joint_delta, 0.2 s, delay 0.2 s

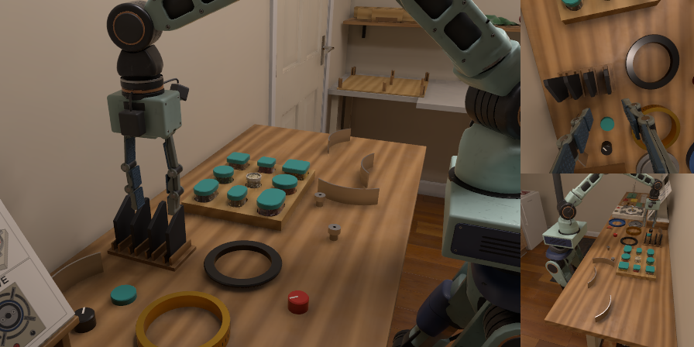R joints -38 44 -19 72 14 67 104, 563 277 145, 0 -1 -100, -100 -10 1, 55. Torso joints 406. Base. Camera 145 845 496, 34 -85 -41, -93 -37 0

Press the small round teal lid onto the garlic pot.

R472587512348504557556500
